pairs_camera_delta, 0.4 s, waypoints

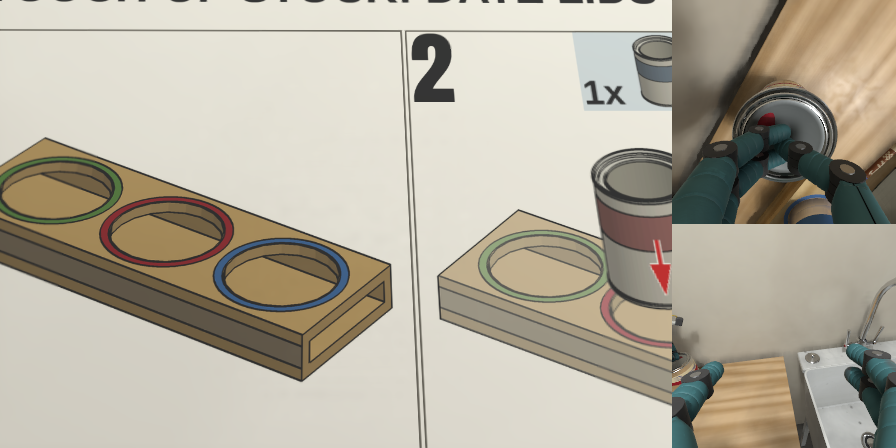R 427 -184 57, 13 -3 99, 99 4 -13, 112, tips 0 -65 145, 12 64 146, -12 64 147. L 80 -91 421, 0 93 37, 48 32 -82, 0, tips 0 0 143, 12 -2 145, -12 -2 145. Base. Head 28 22. Camera 212, 0 -93 -38

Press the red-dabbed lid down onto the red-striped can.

R: position x=-1 y=-1 z=-2 rotation rx=+0.1 ry=+0.0 rz=-0.1 grip=+1 thumb thumb_x=+0 thumb_y=+0 thumb_z=+0 index index_x=+0 index_y=+0 index_z=+0 middle middle_x=+0 middle_y=+0 middle_z=+0 | L: position x=+0 y=-13 z=-6 rotation rx=+0.1 ry=+0.0 rz=-0.1 grip=+55 thumb thumb_x=+0 thumb_y=+42 thumb_z=+4 index index_x=+0 index_y=-45 index_z=+2 middle middle_x=+0 middle_y=-42 middle_z=+3 | base forward=+0 left=+0 turn_left=+0.0
